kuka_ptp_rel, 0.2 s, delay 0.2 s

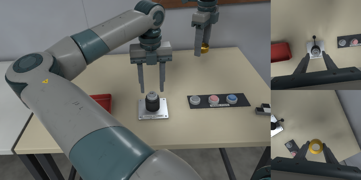R joints 102 23 -96 72 -79 92 -164, 723 -153 128, 0 0 -100, 53 -85 0, 57. L joints 94 30 -84 101 94 -97 53, 600 118 101, 0 0 -100, -31 -95 0, 56. Torso joints 577. Camera 48 327 563, 76 -20 -62, -32 -94 -8

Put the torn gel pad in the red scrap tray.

R: PTP_REL {A1 0.01, A2 0.03, A3 0.00, A4 0.05, A5 0.00, A6 -0.01, A7 0.02}
R: GRIP(47.4)
L: PTP_REL {A1 -1.08, A2 0.07, A3 -0.43, A4 0.24, A5 -1.10, A6 0.78, A7 0.06}
